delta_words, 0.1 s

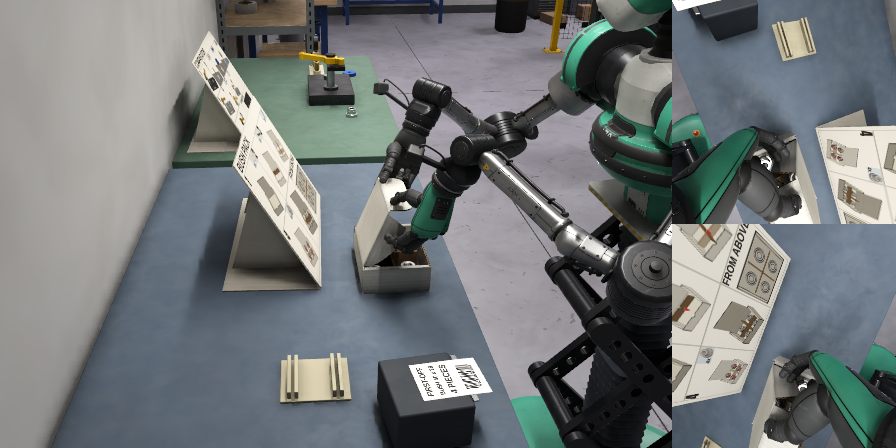R 88 569 1240, -40 46 -79, -13 83 55, 60, tips 16 9 125, 24 84 125, 6 84 125, -10 40 66, -21 39 60. L 103 568 1090, -51 46 73, 5 -83 56, 53, tips 13 -10 124, 23 -77 125, 6 -79 125, -10 -41 65, -21 -39 59. Base. Camera 717, 0 47 89, 100 1 0

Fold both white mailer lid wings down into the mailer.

R right 4 down 3 tipnear 1 tipleft 3 close 4t498504499i500500500m499499500l500500500 L right 4 down 5 away 1 tipnear 1 tipleft 3 close 4t501496501i500500500m501501500l500500500 B500500500
